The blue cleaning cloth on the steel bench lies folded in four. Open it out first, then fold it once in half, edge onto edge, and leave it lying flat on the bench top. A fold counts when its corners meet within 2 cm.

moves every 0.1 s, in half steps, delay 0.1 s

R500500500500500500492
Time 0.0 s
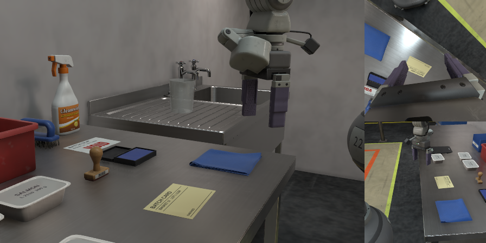C513 R538542429500600500532500405094e597430460

R506504522500490500500
R511514556500476500485
R519520589500464500500
R521524605500458500492
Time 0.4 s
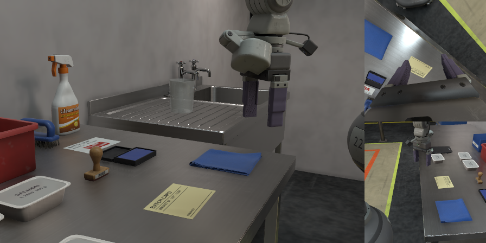C513 R539544434500600500540500408079e597429461

R522526607500454500500
R524526606500454500493
R524526606500454500500
R522526607500454500492
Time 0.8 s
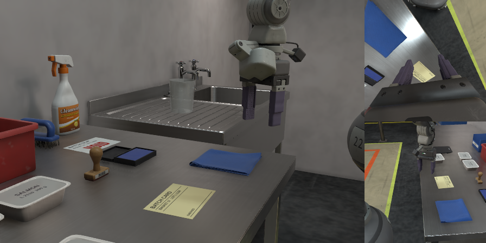C513 R543548452500600500562500422064e596426471

R522526607502454499500
R522526607502456499493
R522526607502456499500
R522526607500456500500
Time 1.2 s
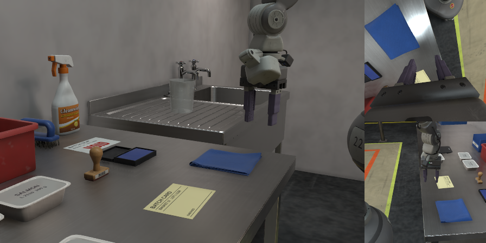C513 R546553470500600500581500441049e594425482

R519520589500464500500
R513512555500476500500
R508506526
hold
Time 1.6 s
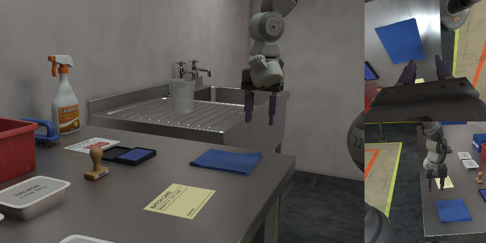C513 R549556484499600500591500458049e593425492

hold
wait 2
R498502501
R497524511
R496548521500498500500
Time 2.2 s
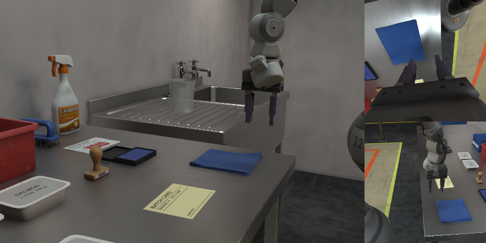C513 R549556485500600500591500459049e593426493

R494568529
R493574532
R493574532
R495570531500498500500
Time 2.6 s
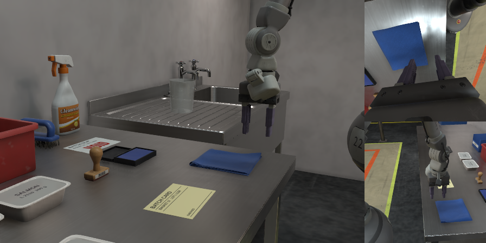C513 R548566489500600500591500460049e586432495

R497552523
R498530513
R500512504
hold
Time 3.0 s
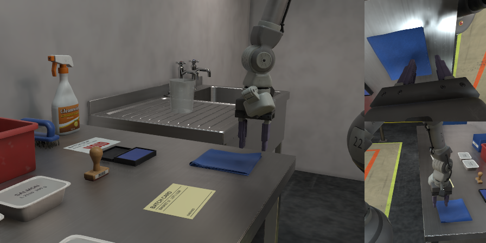C513 R547576493500600500592500460049e579439497

hold
hold
R500520500507500512500
R500536500511500524500
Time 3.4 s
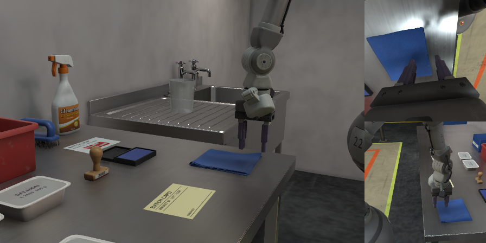C513 R547576493500600500592500460049e579439497

R501544497512500525500
R501538497509500520500
R500530500505500513500
R501524502
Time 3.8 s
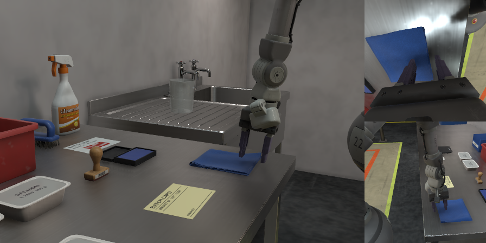C513 R547583493487599506591514461049e576443486

R500516500
hold
hold
hold
R500502500497500490500
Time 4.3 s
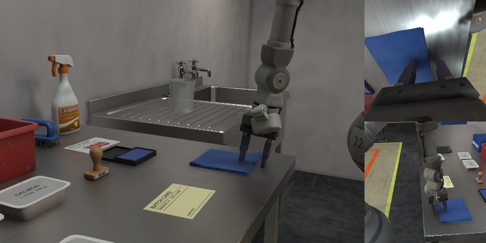C513 R547586493485599506591516461049e575445483

R500504500493500483500
R500504500490500478500
R500502500490500478500
R502500499493500483500
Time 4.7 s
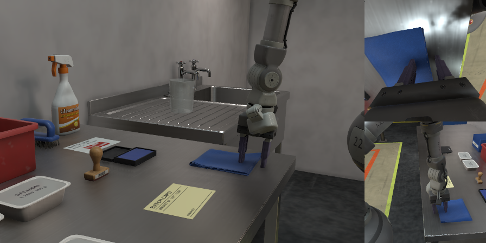C513 R547586493494600503592506460049e574446490

R501500495
R501500474
R502502451497502499500
R502502432
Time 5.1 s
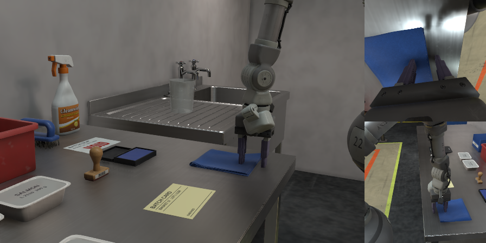C513 R547586491500600501592500460049e573447495

R505502424
R504500422500502500500
R504502419
R503502420
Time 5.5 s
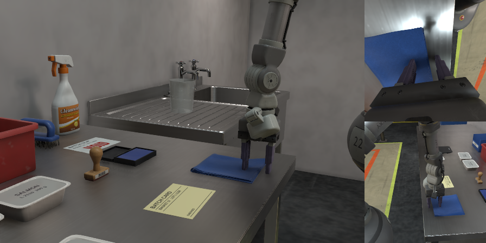C513 R548586478500600500591500459049e573447486

R504502422
R504500422
R504500426499502498500
R503502445
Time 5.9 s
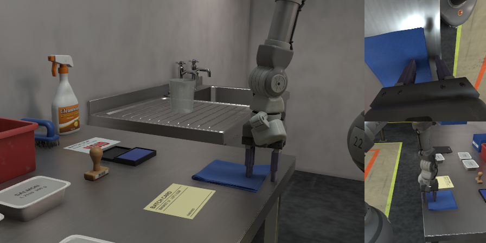C513 R548586465500600500591500459049e574447476

R502502467
hold
hold
hold
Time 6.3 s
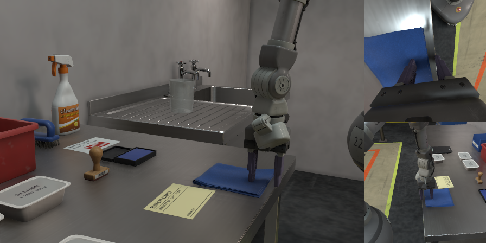C513 R549586460500600500591500458049e575448471

hold
R498500501499500498492
R495500503498500497485
R491500505
R491502505498500497486
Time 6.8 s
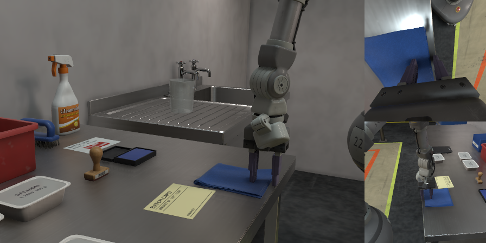C513 R548586460501600500591499458034e575448471

R491502505
R491502505499500498490
R490502506
R491502505500500500495
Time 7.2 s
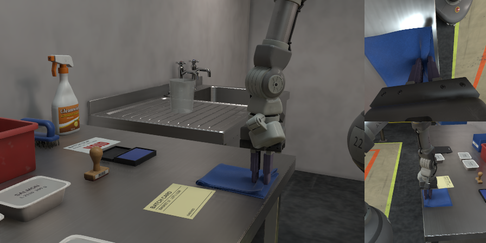C513 R547586461502600499591498458017e574449474

R491502505
R491502505500500500496
R490502506
R490502506
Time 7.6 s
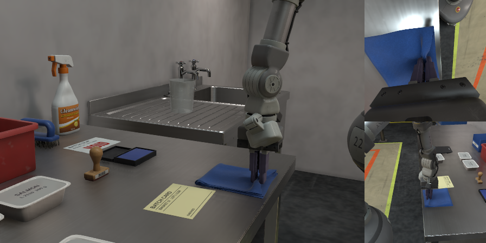C513 R545586461502600499591498458009e573449474

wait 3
R498502501500500500495
R498502501500500500495
R498502501500500500495
hold
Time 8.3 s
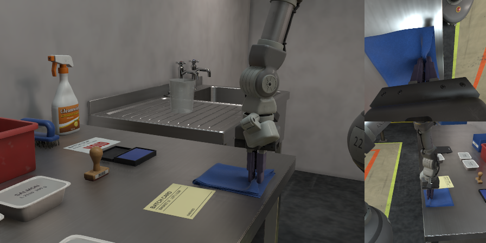C513 R544586462502600499591497458009e573450475

hold
hold
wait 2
R486488508501500502500
R471472514503500505500
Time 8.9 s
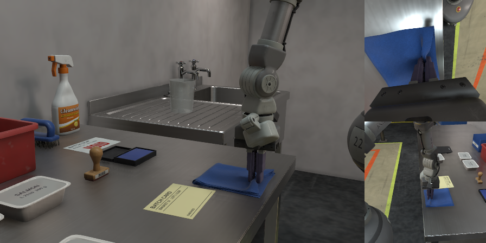C513 R544586462502600499591497458008e573450475

R459458521
R459454521
R470464515
R480478509
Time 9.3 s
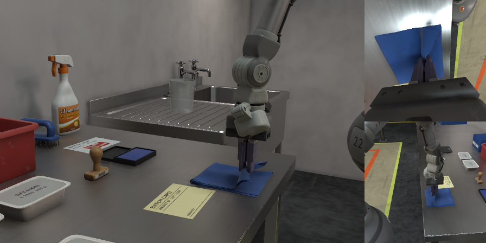C513 R538580465500600500591500458008e575447477

hold
R497496502
hold
hold
hold
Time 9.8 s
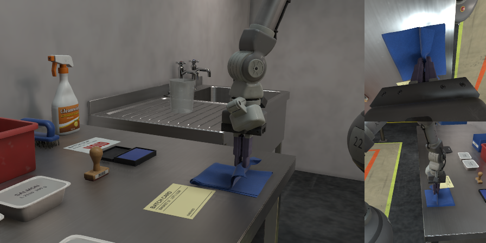C513 R536578466500600500591500458008e575446479

R475474512
R446448526
R421432539
R409436543
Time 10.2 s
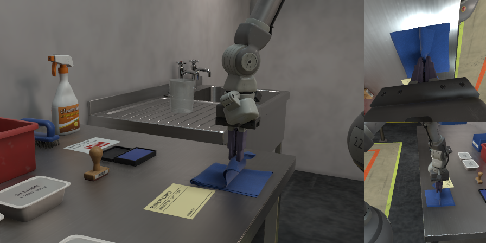C513 R531573468500600500591500458008e576444481

R403454544
R398474547
R397502550
R399526549
